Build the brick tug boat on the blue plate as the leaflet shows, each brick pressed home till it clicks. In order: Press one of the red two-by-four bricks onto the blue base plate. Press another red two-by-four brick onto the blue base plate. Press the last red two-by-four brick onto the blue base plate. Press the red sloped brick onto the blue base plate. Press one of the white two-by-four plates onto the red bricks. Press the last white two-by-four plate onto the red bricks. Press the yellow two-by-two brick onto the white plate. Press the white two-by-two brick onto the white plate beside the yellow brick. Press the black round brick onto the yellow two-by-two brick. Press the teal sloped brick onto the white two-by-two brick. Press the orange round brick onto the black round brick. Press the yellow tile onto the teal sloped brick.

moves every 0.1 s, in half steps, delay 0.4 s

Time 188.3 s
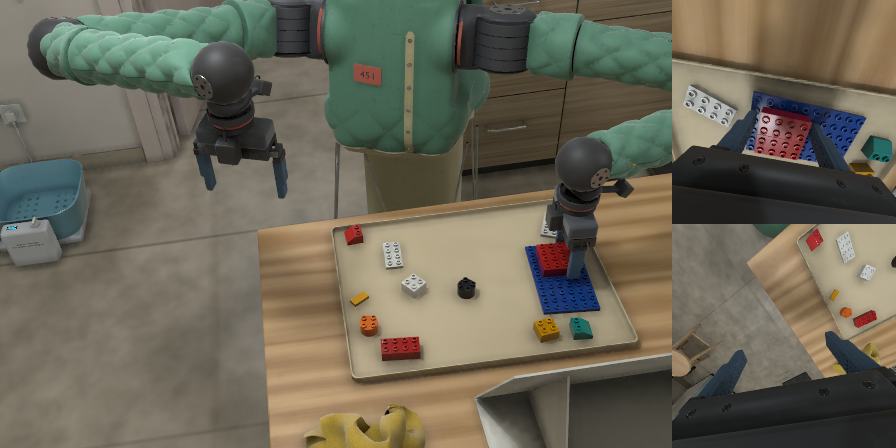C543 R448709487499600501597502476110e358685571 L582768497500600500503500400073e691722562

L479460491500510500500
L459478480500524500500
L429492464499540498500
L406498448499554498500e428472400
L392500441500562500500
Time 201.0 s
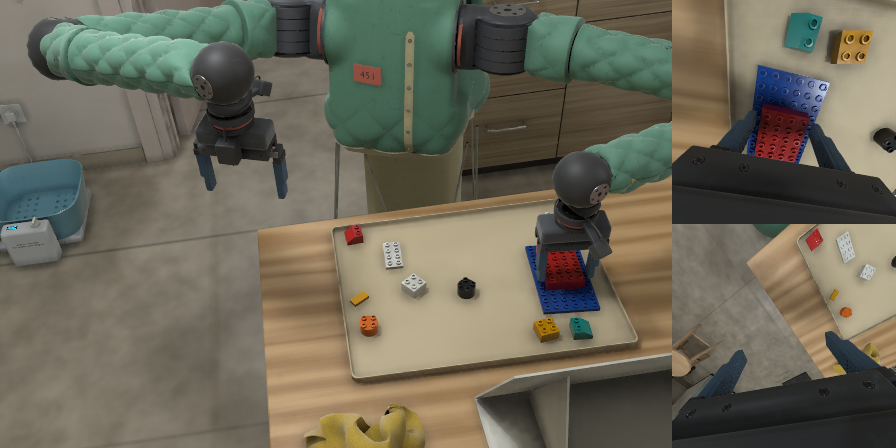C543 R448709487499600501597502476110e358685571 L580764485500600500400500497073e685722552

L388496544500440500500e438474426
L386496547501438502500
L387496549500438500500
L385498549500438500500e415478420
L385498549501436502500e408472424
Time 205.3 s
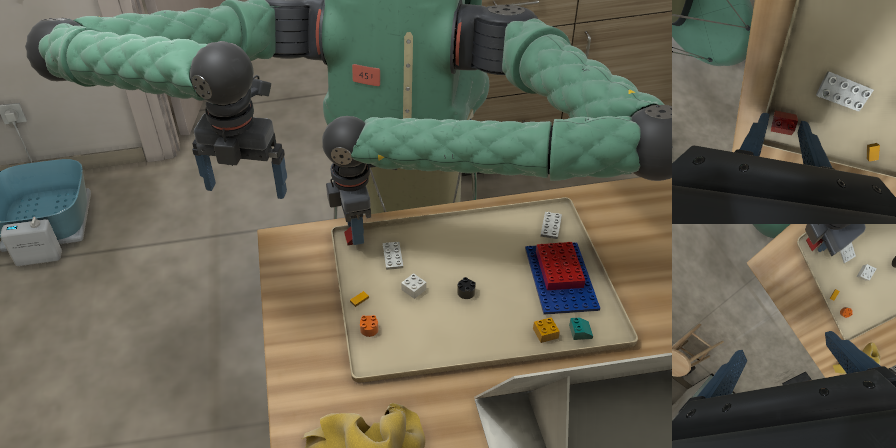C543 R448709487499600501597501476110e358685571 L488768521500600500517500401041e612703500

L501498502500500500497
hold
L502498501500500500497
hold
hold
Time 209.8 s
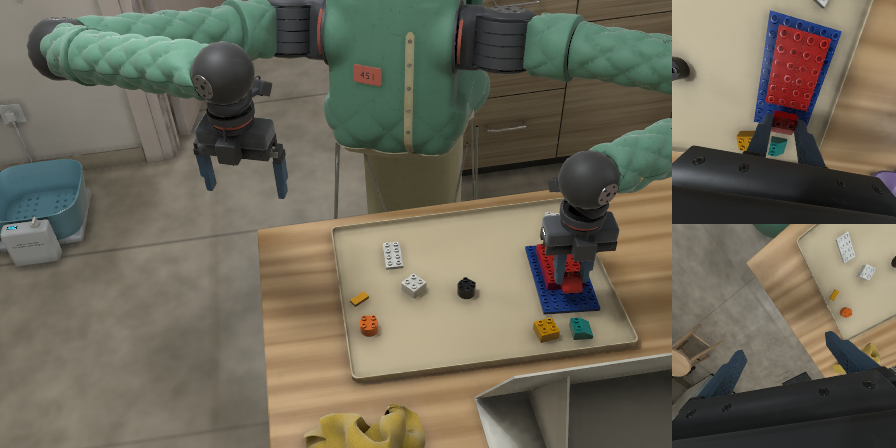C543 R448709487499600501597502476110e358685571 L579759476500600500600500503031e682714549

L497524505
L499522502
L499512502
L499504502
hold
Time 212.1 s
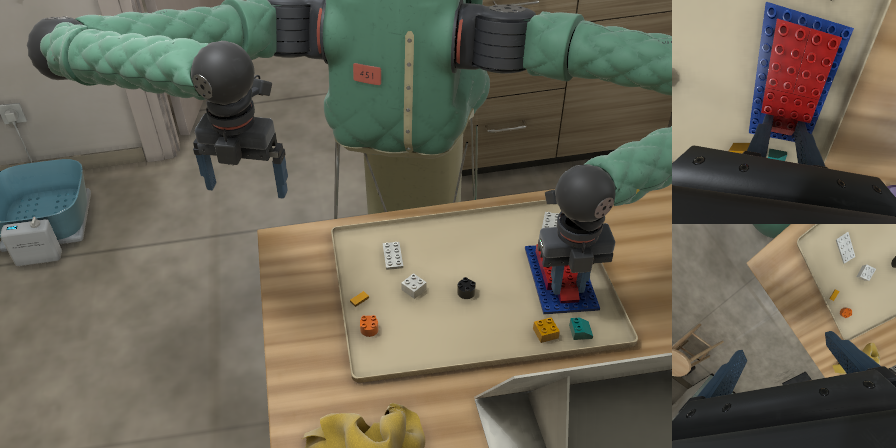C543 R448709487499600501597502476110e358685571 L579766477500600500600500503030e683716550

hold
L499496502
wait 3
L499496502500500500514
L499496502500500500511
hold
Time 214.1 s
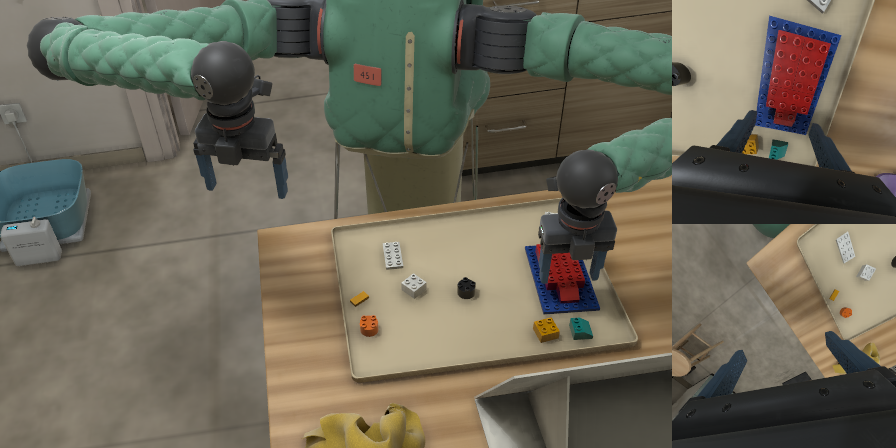C543 R448709487499600501597502476110e358685571 L578759478500600500600500500073e682714549

L388496546500568500500e430482428
L387496549501568502500e422478429
L389496548501566502500
L387498549500566500500
L385498547500568500500e403486428
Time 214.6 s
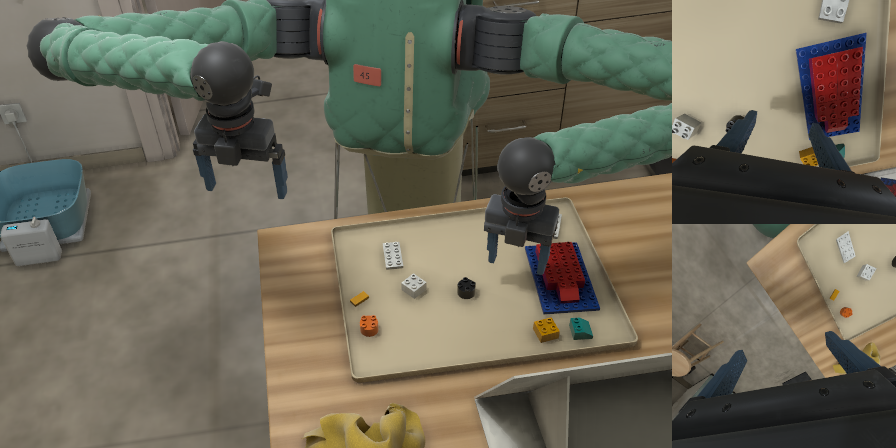C543 R448709487499600501597502476110e358685571 L555758487501600500589499454073e671710536

L388496544500566500500
L401496540501558502500
L420498533501546502500
L446504524501532502500
L473512514500516500500
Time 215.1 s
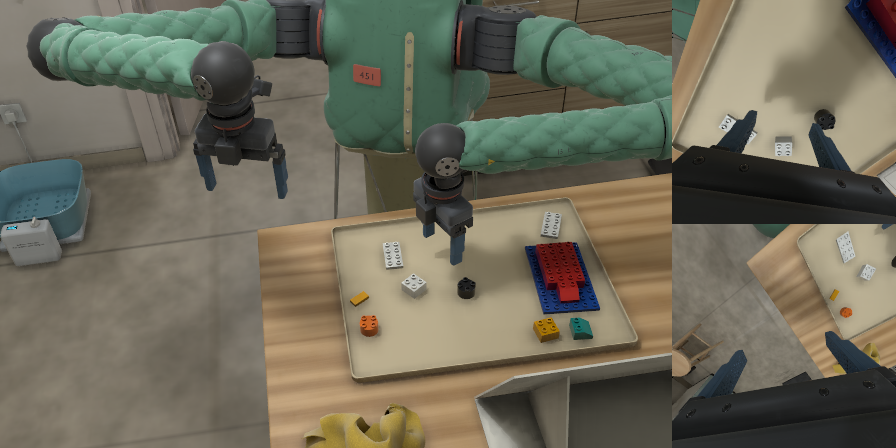C543 R448709487499600502597502476110e358685571 L524758499501600500544499410073e649704518

L491520507500506500500e487508491
L499522502e492512494
L501514502
hold
hold
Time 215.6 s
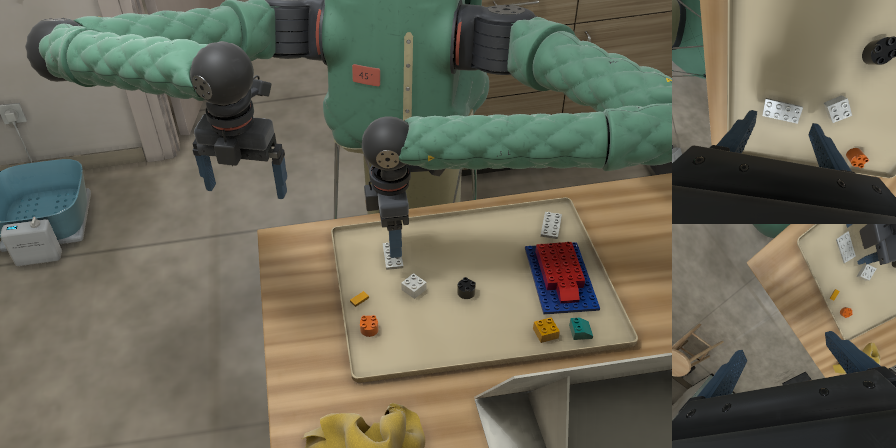C543 R448709487499600501597501476110e359685571 L505760507501600500507500400073e631703507

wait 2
L501498502
hold
L503500503
hold
L501498502
hold
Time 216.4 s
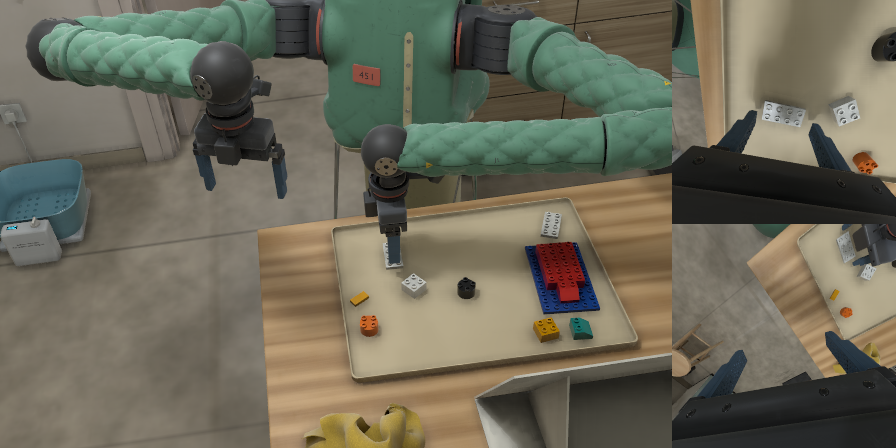C543 R448709487499600501597501476110e358685571 L505763507500600500506500400073e631704507

hold
L499502502
L499510504
L499522504
L501528502
L501524502
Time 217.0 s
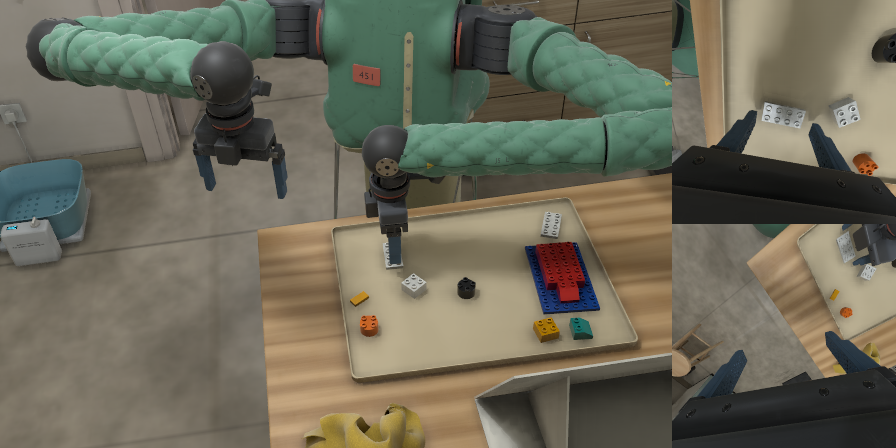C543 R448709487499600501597501476110e358685571 L505764507500600500506500400073e631705507

L501514502
hold
L499500502
L499498502498500501497
hold
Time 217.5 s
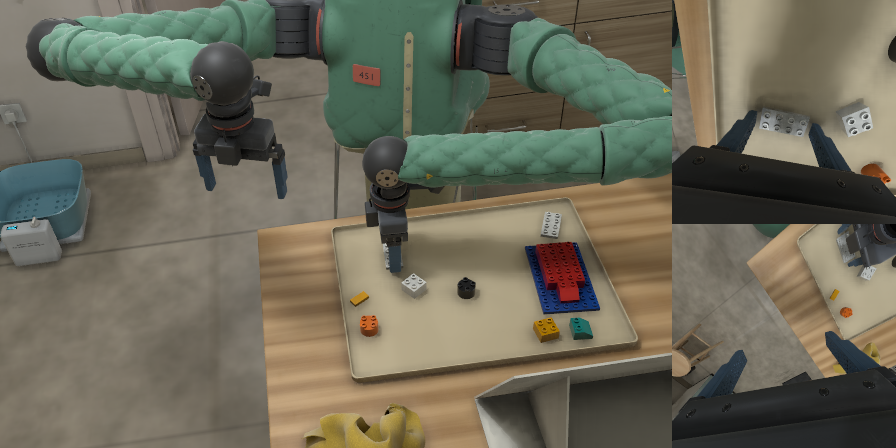C543 R448709487499600501597501476110e358685571 L505770507500600500506500400073e631708506

L501496502500500500500
L501498502500500500497
L501498502
L501498502500500500497
hold
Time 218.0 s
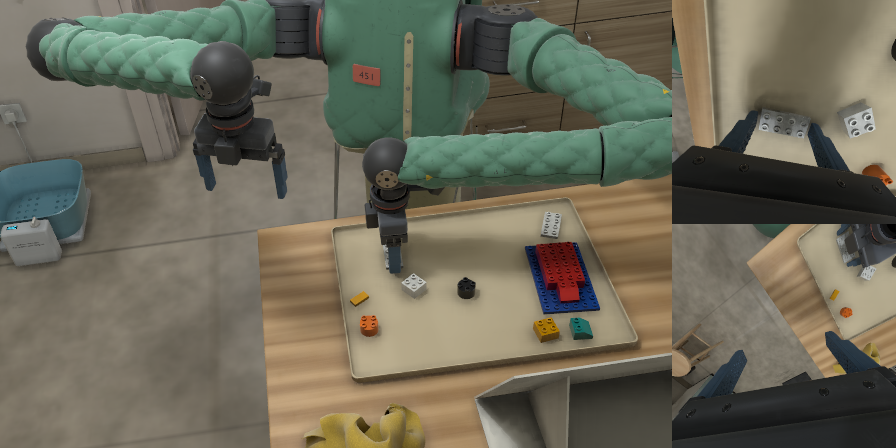C543 R448709487499600501597501476110e358685571 L505770507500600499506499400070e631708506

L499496502500500500497
hold
hold
hold
hold
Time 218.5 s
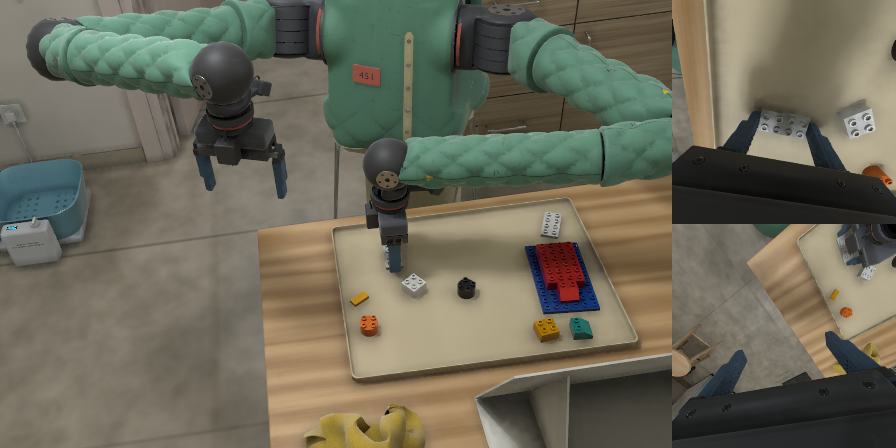C543 R448709487499600501597501476110e358685571 L505771507500600500506500400063e631708506

L502486501
L507470502500504500500
L525448499500516500500e523482514
L549436497500530500500
L581452492500550500500
L608476486500568500500
L626492481500576500500e607530569
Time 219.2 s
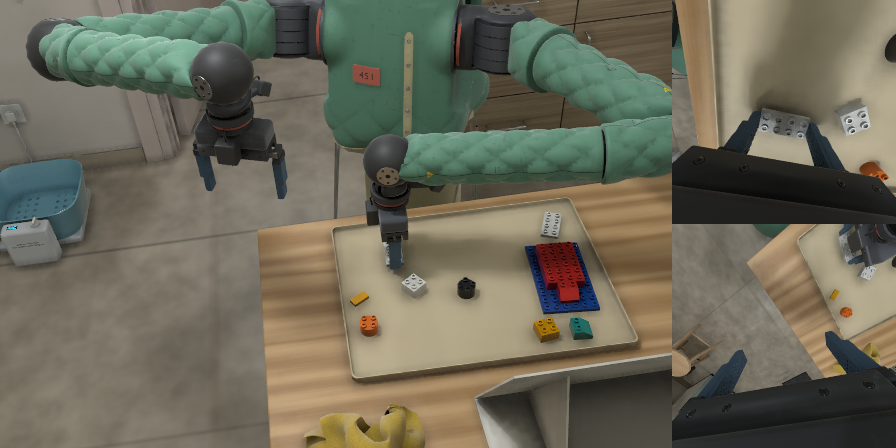C543 R448709487499600501597501476110e358685571 L505768507500600500505500400063e632707507

L626494483499578498500
L626496483499580498500
L624498484499580498500
L622498484499580498500e582528585
L621498487499578498500
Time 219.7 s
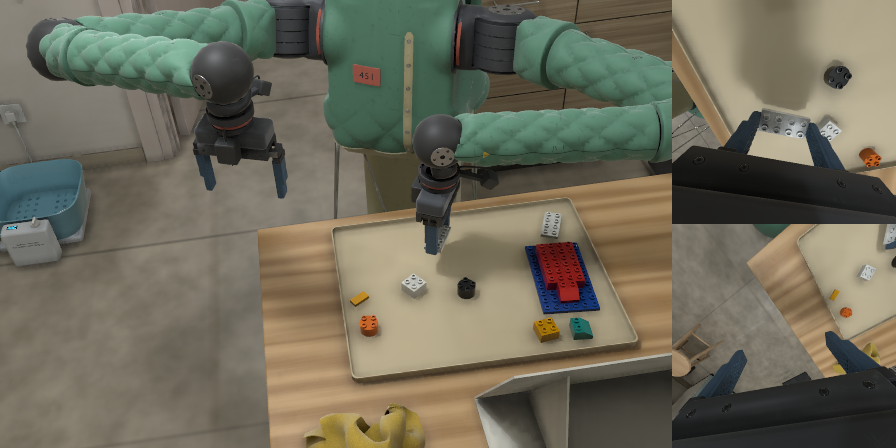C543 R448709487499600501597501476110e358685571 L529758504499600500456499410063e654708521

L609496488500570500500
L592496488499560498500
L562500491499542498500
L530504496499522498500
L508510500
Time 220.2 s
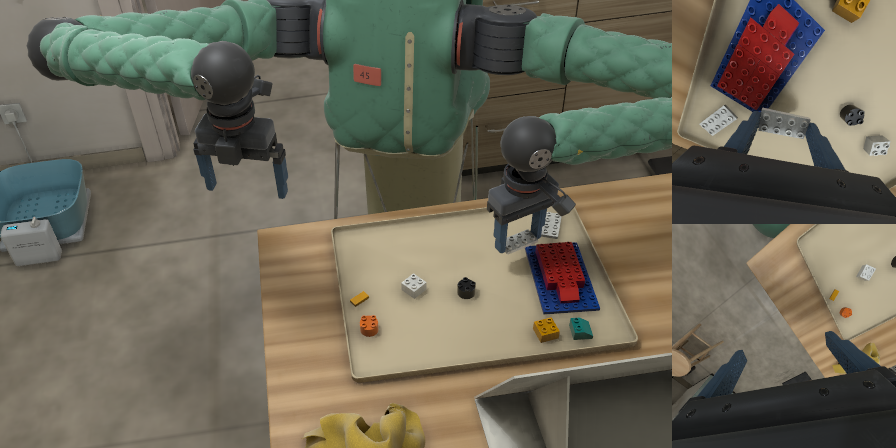C543 R448709487499600501597502476110e358685571 L564758500499600500406499465063e680717546

L502516501
L501510502500500500500
L499502502
hold
hold
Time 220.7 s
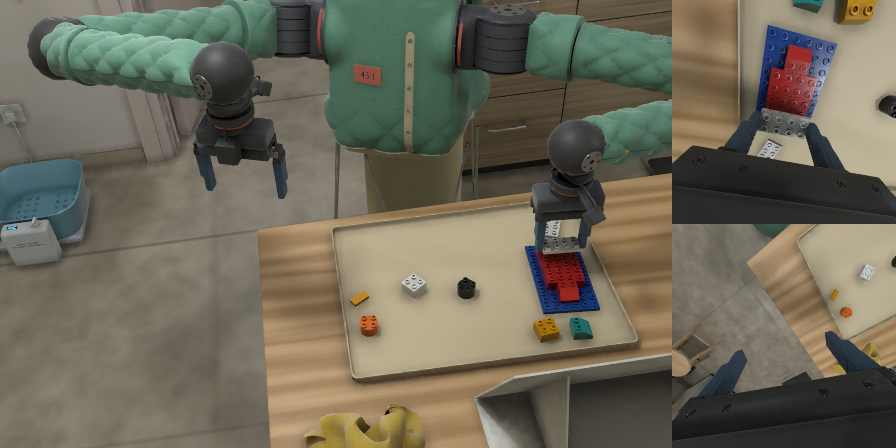C543 R448709487499600501597502476110e358685571 L579760497500600500400500498063e688721557

hold
hold
hold
L496494501
hold
hold
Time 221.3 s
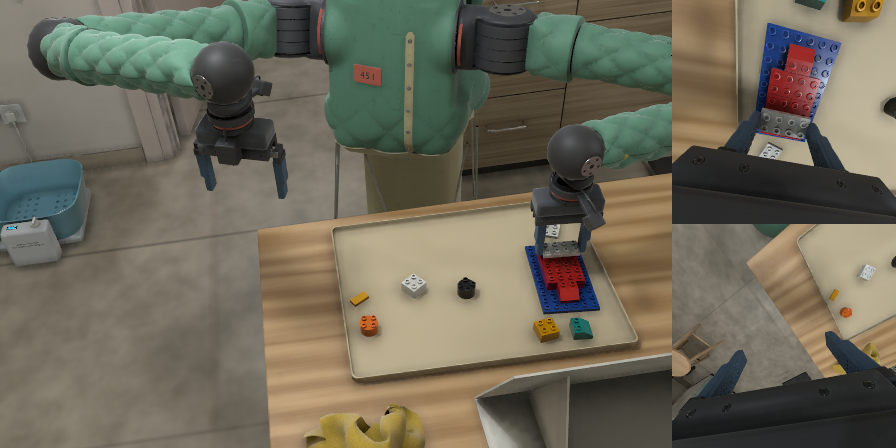C543 R448709487499600501597502476110e358685571 L580761497500600500400500498063e688722558

hold
L499502502500500500490
L497506503500500500490
L497506505500500500490
L497506505
L499502502
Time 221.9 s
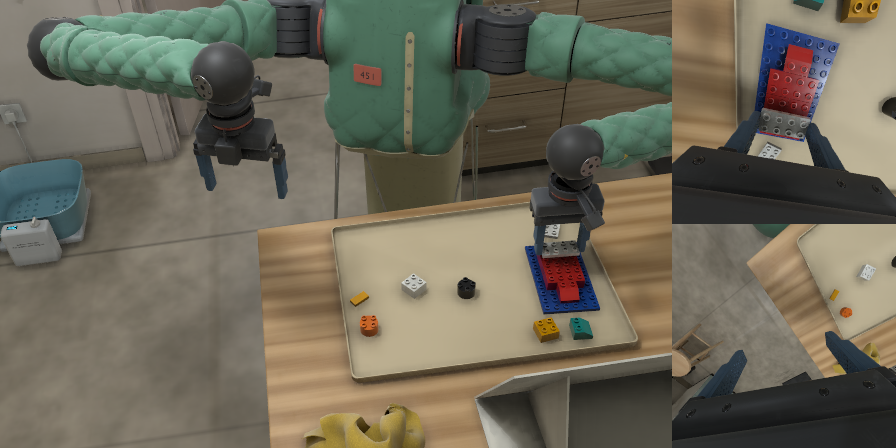C543 R448709487499600501597502476110e358685571 L579762497500600500400500498063e688722557

hold
hold
hold
hold
hold
L501500502
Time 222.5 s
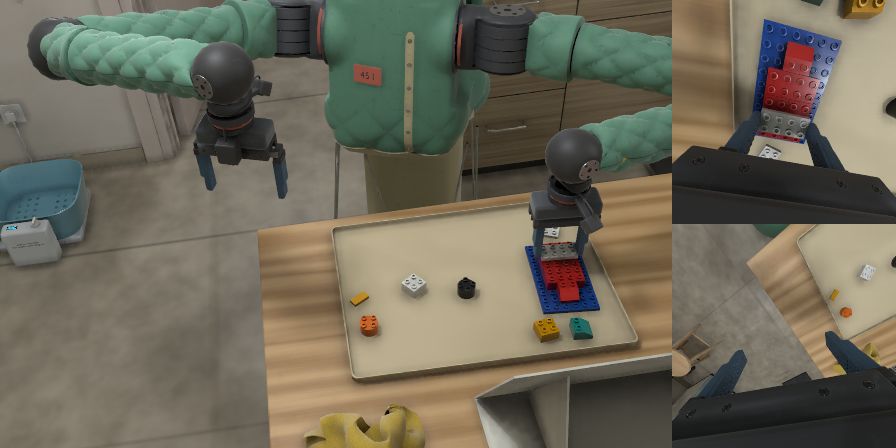C543 R448709487499600501597502476110e358685571 L579763497500600500400500498063e688722557

hold
L500500500
L499500498
L499502498
L498508501
L499514502
L499522502
L499526502
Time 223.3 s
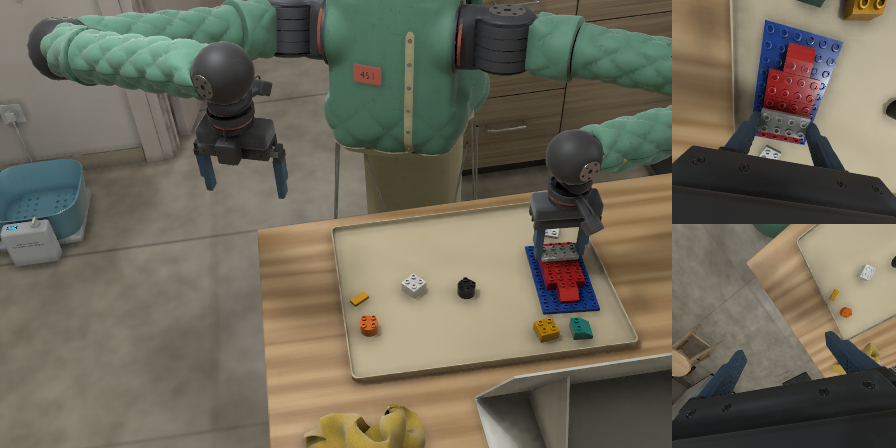C543 R448709487499600501597502476110e358685571 L579764497500600500400500498063e688722557

L499522502
hold
L499510502e499496496
L499500502
L499498502
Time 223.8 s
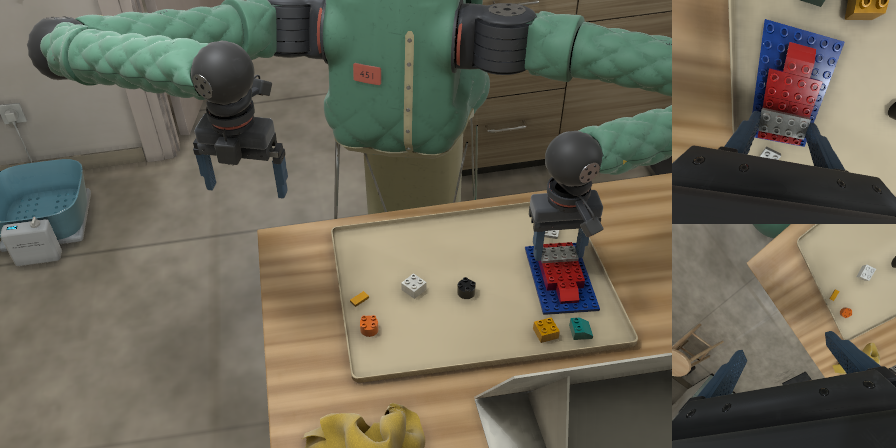C543 R448709487499600501597501476110e359685571 L579765497500600500400500498063e688723557

hold
hold
hold
L499498502500500500514
L499498502500500500511
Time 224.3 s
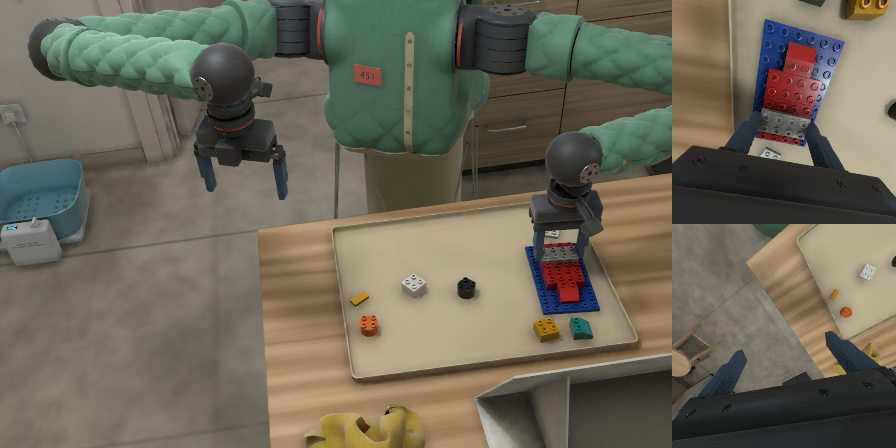C543 R448709487499600502597502476110e359685571 L579764497500600500400500498063e688722557

hold
hold
L499494504
L499486504
L497476505500496500500
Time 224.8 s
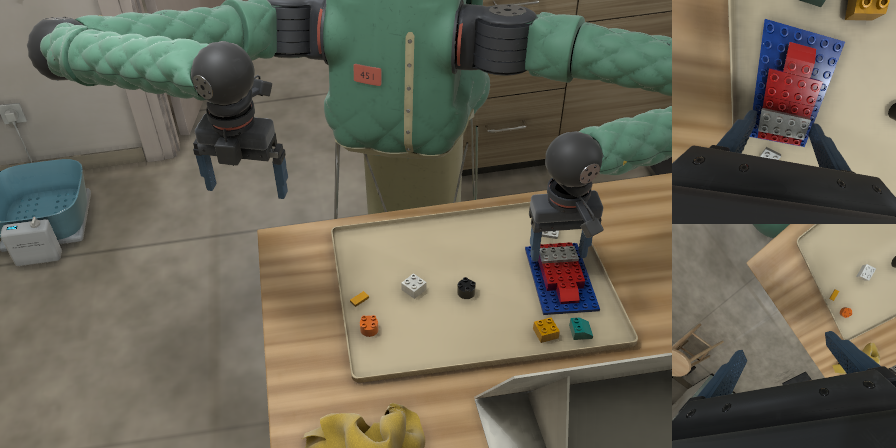C543 R448709487499600501597502476110e358685571 L579765497500600500400500498074e688722558

L496458509500486500500
L499444519500474500500
L502454537500454500500
L503476549500436500500
L506488557500426500500
L504494559500420500500
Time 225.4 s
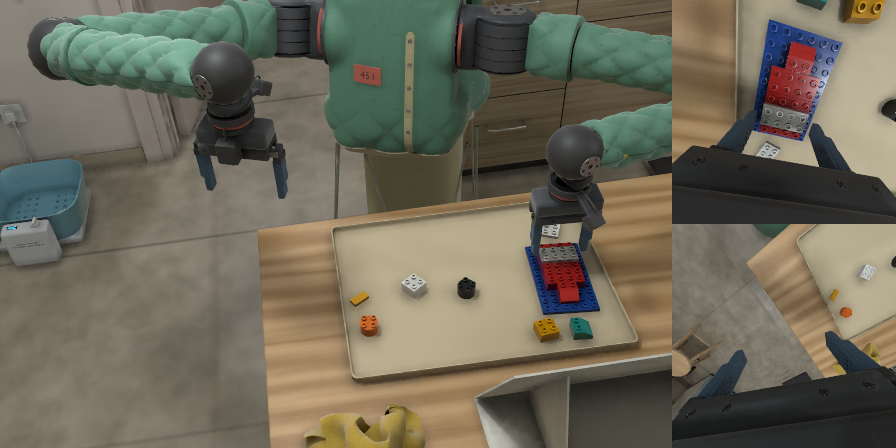C543 R448709487499600501597502476110e358685571 L579758498500600500400499490074e688720558

L504498559500420500500e510502522
L502498560502422499500e510500520
L502500551502432499500e512500520
L503506541500444500500
L501524527500464500500
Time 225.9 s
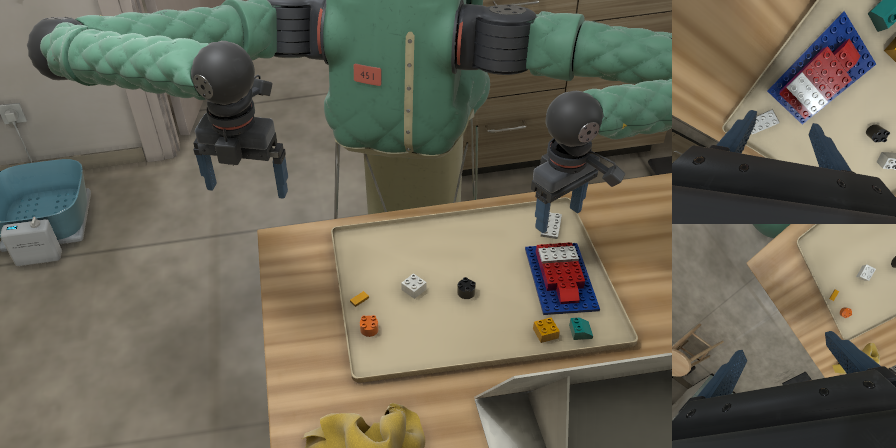C543 R448709487499600501597502476110e358685571 L580754512500600499426499432074e693721565

L499542513502484499500
L499538504
L499526502
L499510502
hold
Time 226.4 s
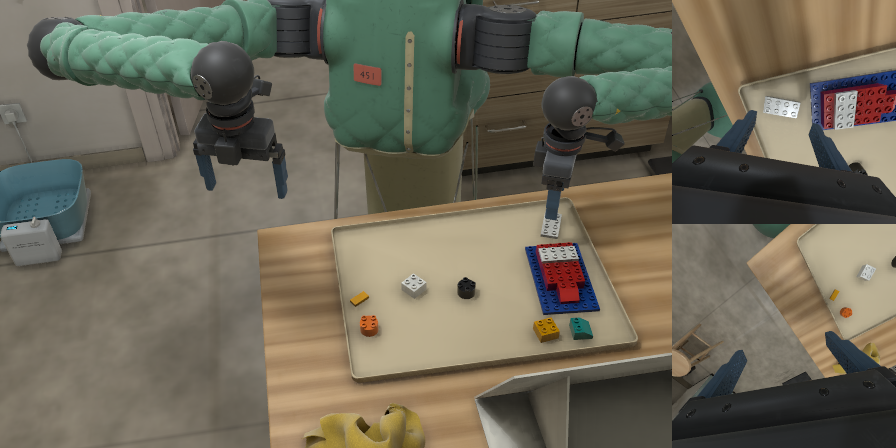C543 R448709487499600501597502476110e358685571 L580757522500600499467499406074e695722570

L499498502
L499498502
hold
hold
L499502502
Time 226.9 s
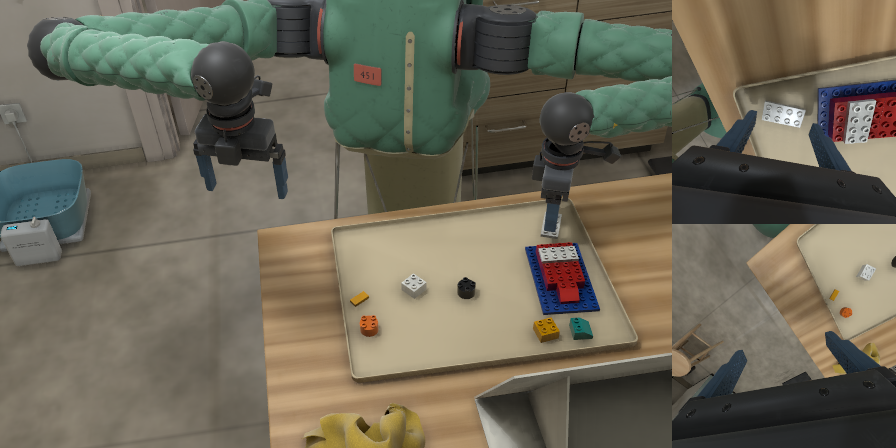C543 R448709487499600501597502476110e358685571 L580763522500600500469500405074e695724571

L499508504
L499520504
L501528502
L501524502
L499512502
L499504502
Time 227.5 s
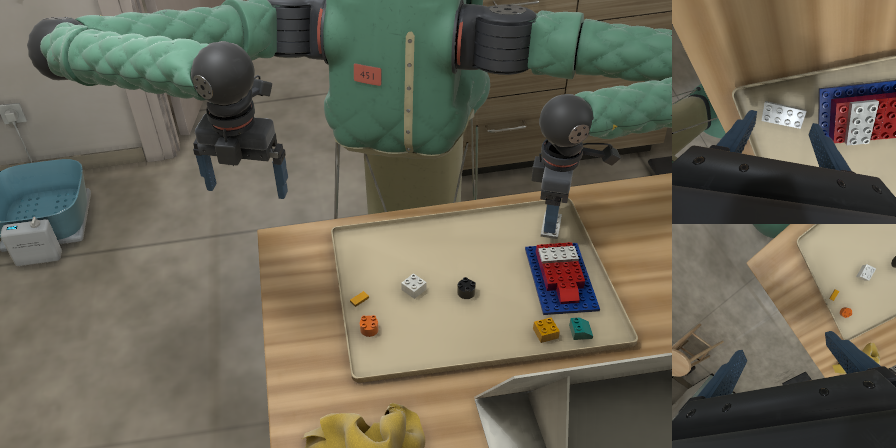C543 R448709487499600501597502476110e358685571 L580764522500600500469500405074e696724571

hold
L499498502
L499498502498500501497
hold
L499496502500500500500
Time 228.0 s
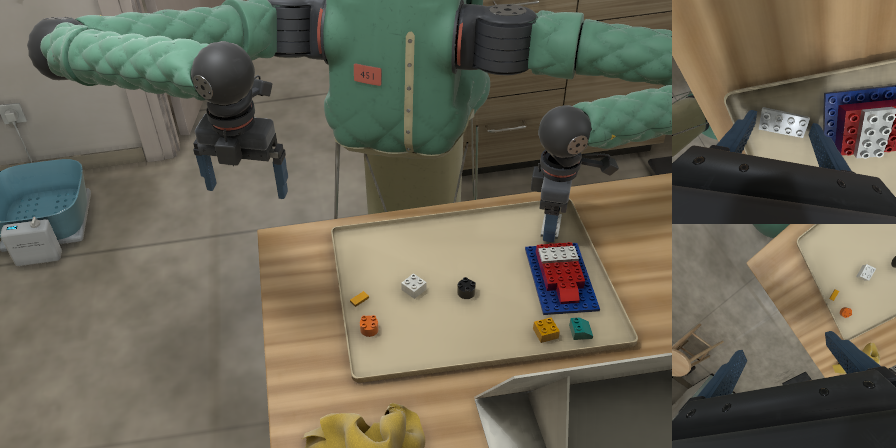C543 R448709487499600501597502476110e358685571 L581770522500600500469500405074e696725572

L499496502500500500497
hold
L499498502500500500497
hold
L499496502500500500497
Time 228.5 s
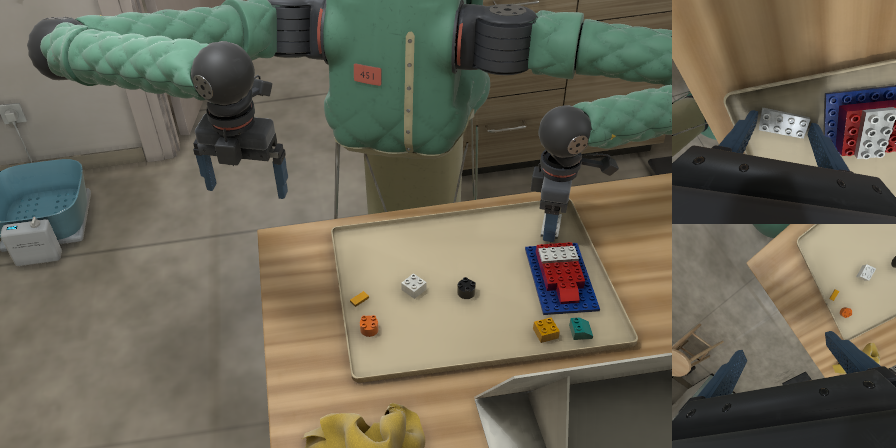C543 R448709487499600501597502476110e358685571 L581770522500600500469500405068e696725572

hold
hold
hold
hold
L499486502
L499470502
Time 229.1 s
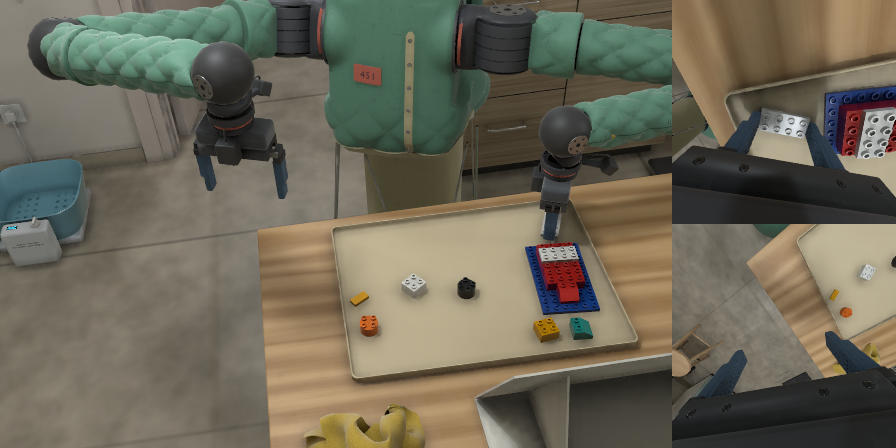C543 R448709487499600501597502476110e358685571 L581770522500600500469499405063e696725572

L499448498500506500500
L499432488500514500500
L496442470499534498500
L494464450499554498500
L492482434500570500500e477484457
L493492423500580500500
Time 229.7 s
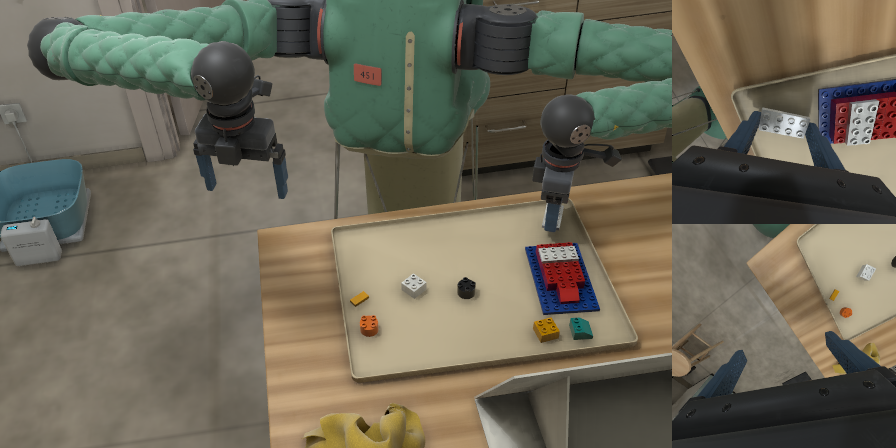C543 R448709487499600501597502476110e358685571 L581763522500600500466499406063e696724572

L494494419500584500500
L495496423498584501500
L495498431498576501500
L494498443498564499500e477494463
L495500462498542499500
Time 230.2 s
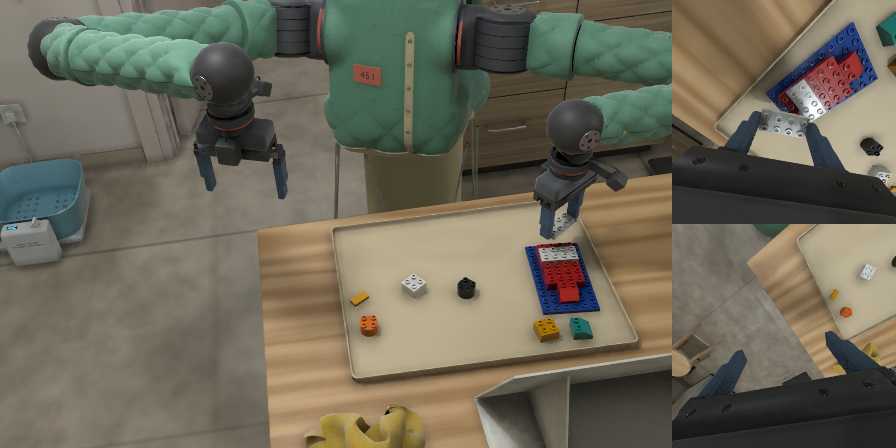C543 R448709487499600502597502476110e358685571 L580756505500600500418500442063e691720562

L497502482498522501500
L498510494
L500516500
L499512502
hold
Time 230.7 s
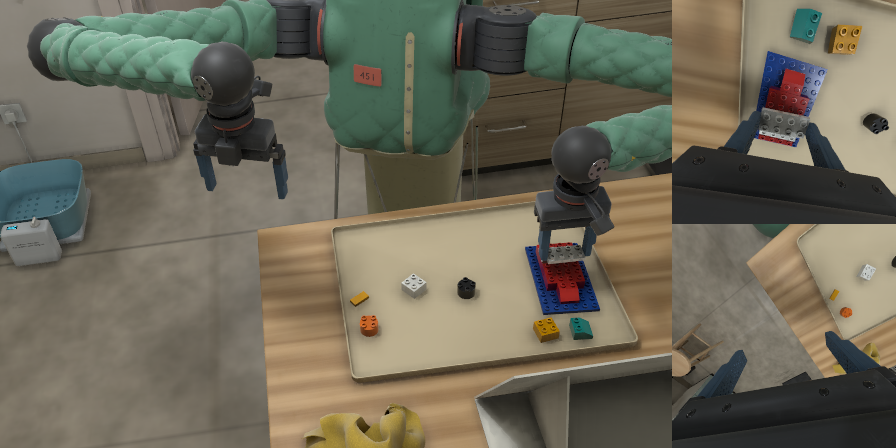C543 R448709487499600501597502476110e358685571 L579756489500600500400500495063e686719553

hold
hold
hold
L499500502500502500490
L499504502500502500490
L501510502500500500490
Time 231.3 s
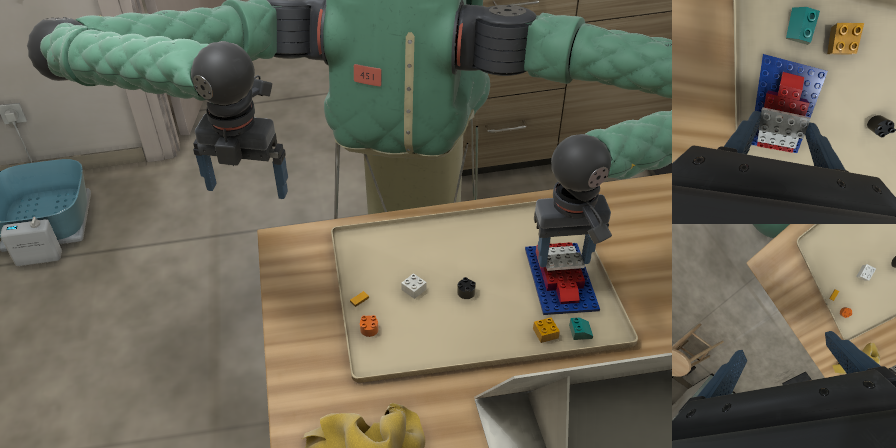C543 R448709487499600501597502476110e358685571 L579759488499600500400499497063e686720553

L501512502499500498500
L499510502
L497506503
hold
hold
hold
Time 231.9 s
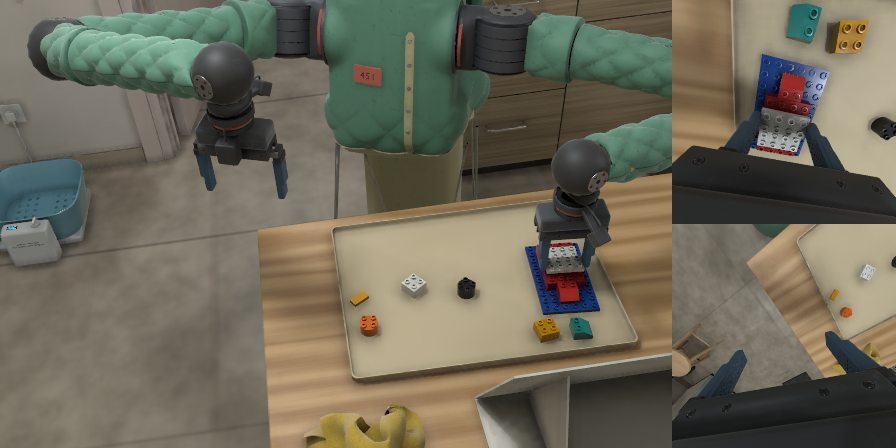C543 R448709487499600501597502476110e358685571 L579762488500600500400500498063e686721553

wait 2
L500500506
L500500508
L500502508
L500502506
L500508506
L499516504
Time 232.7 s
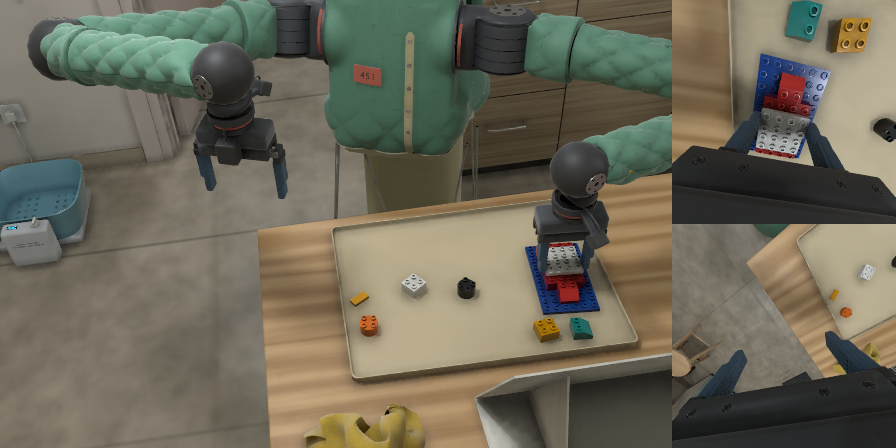C543 R448709487499600501597502476110e358685571 L579763489500600500400500498063e686721554

L499522504
L499526504
L499524504
L499522504
L499510504
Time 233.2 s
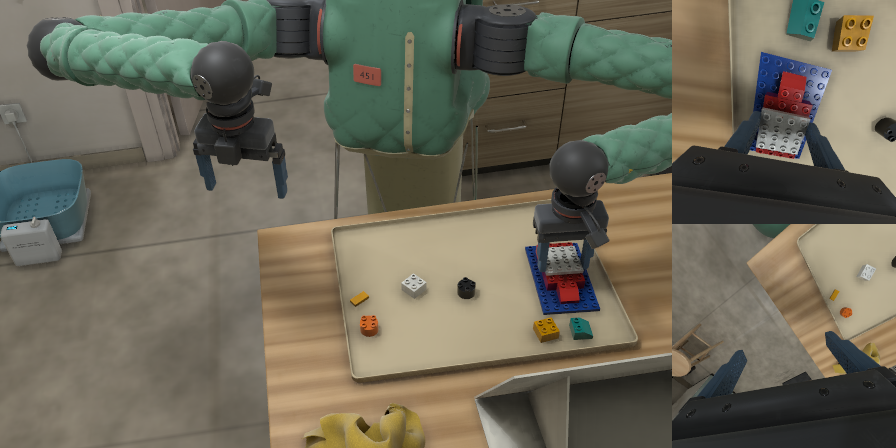C543 R448709487499600501597501476110e358685571 L579764489500600499400500498063e686722554

L499500504
L499498504
hold
hold
hold
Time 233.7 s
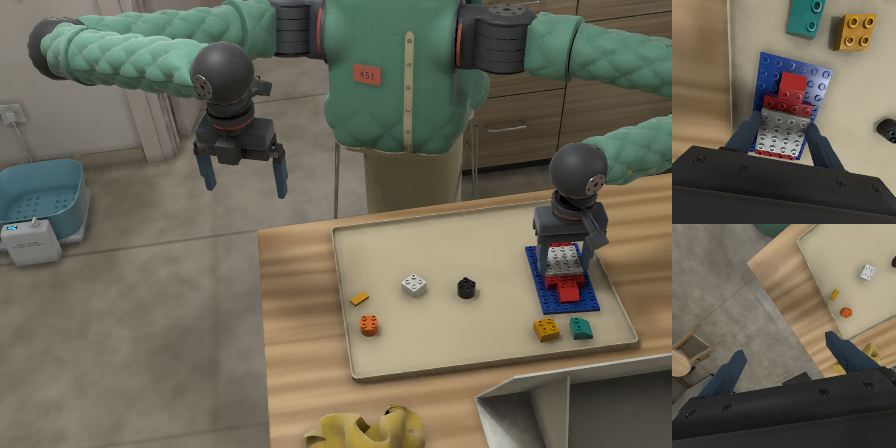C543 R448709487499600502597502476110e359685571 L579764489500600499400500498063e686722554

L499498504500500500514
L499498504500500500511
hold
hold
L499494502
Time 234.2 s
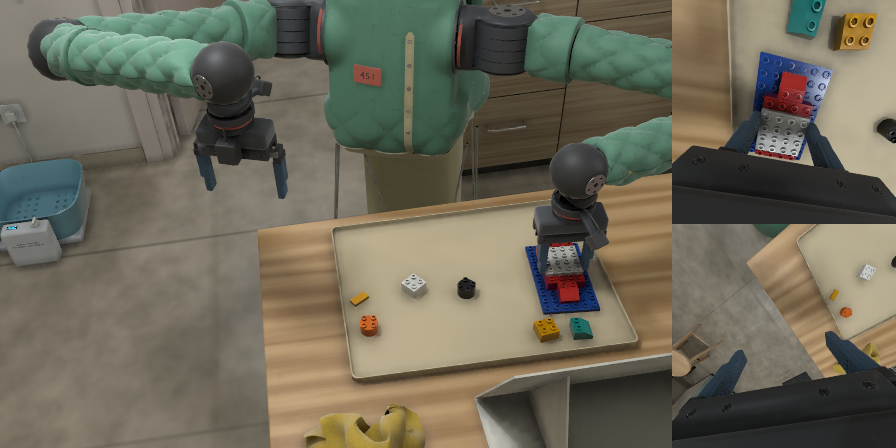C543 R448709487499600501597502476110e358685571 L579764489500600499400500498063e686722554

L499486502
L498476501
L495470497e490484486
L492470488502498499500e486482479
L481478464500492500500e472490460
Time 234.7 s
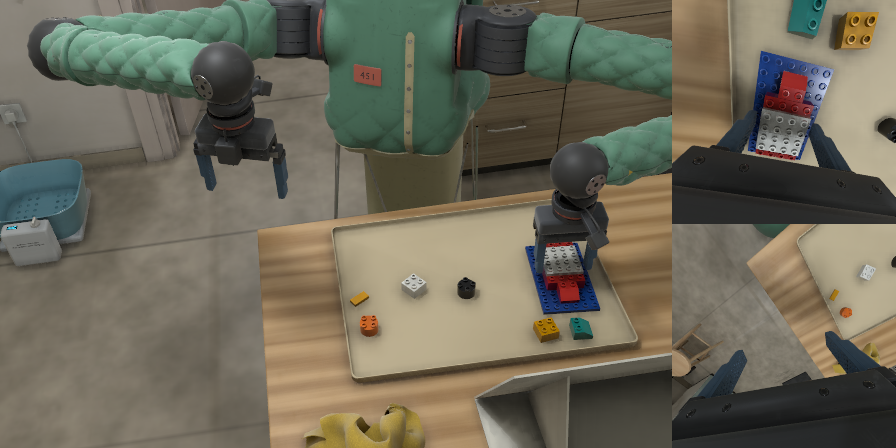C543 R448709487499600501597502476110e358685571 L580763489500600499400500498074e686722554

L470492440500486500468e461494444
L461496415500482500500
L458496404500480500500
L460496411498480501500
L467496428498484501500e446492442
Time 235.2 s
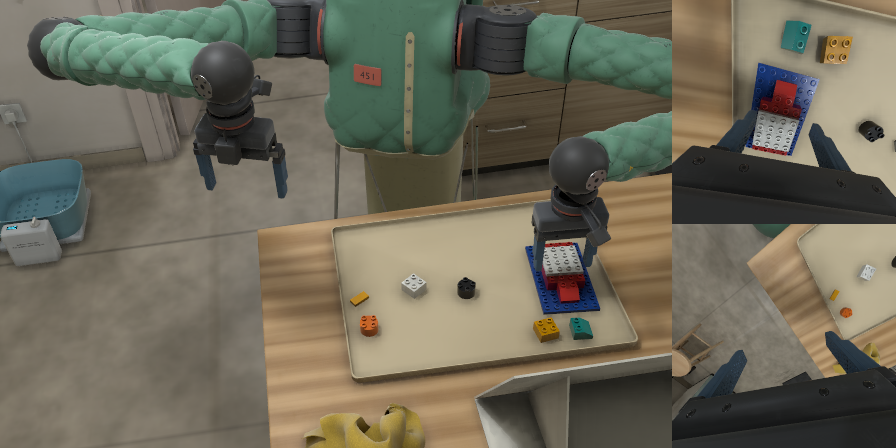C543 R448709487499600501597502476110e358685571 L577758483500600500400500494074e684719551

L481502455498490501500
L492510479
L498520494498498499500
L498520501
L497512503500500500500
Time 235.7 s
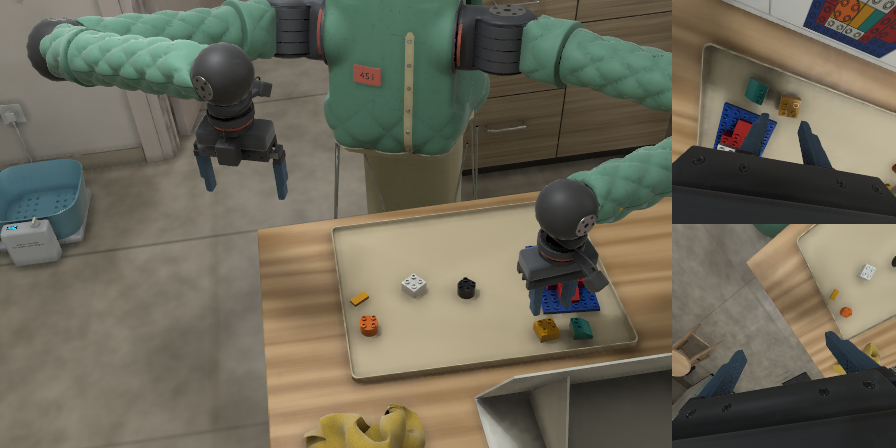C543 R448709487499600501597502476110e358685571 L567759460499600500403500477042e669716533

L499502502
L499498502
hold
hold
hold
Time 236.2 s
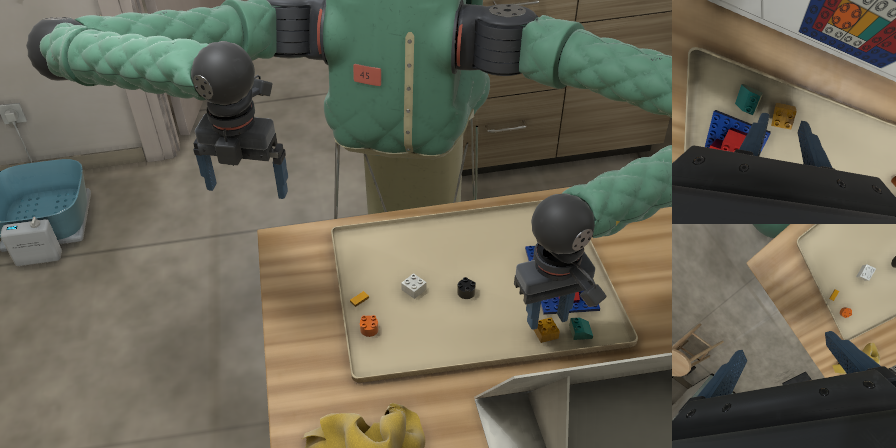C543 R448709487499600501597502476110e358685571 L567763459500600500403500476042e669718532

L499502502
L499508502
L501516502500498500500
L501522502
L501520502
L501510502
L499502502
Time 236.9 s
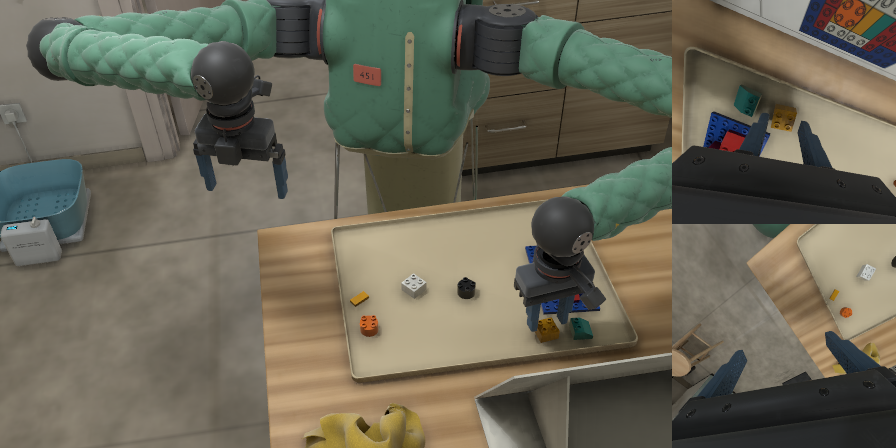C543 R448709487499600501597502476110e358685571 L567765459500600500403500476042e669718532

hold
hold
L499496502500500500487
hold
hold
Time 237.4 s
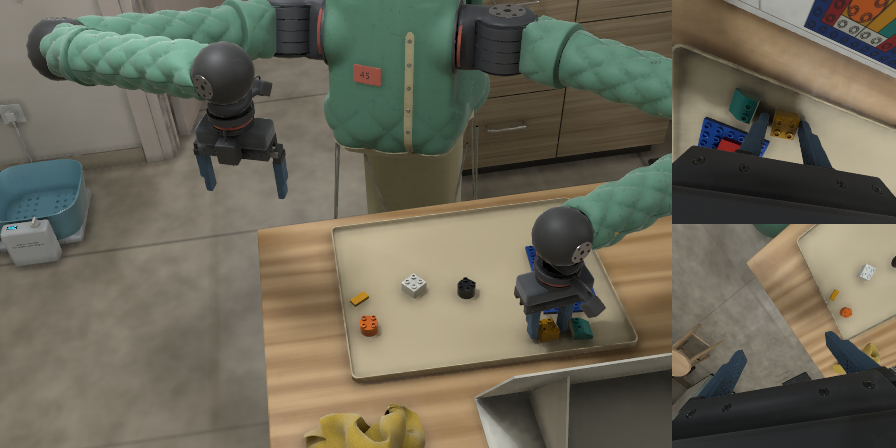C543 R448709487499600501597502476110e358685571 L567769459500600500403500475042e669720533

hold
L499496502500500500496
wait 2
L499484502499500498507
L499468504e492490492
L501442510498502501500e495480497
L505422524498504501500e501478504
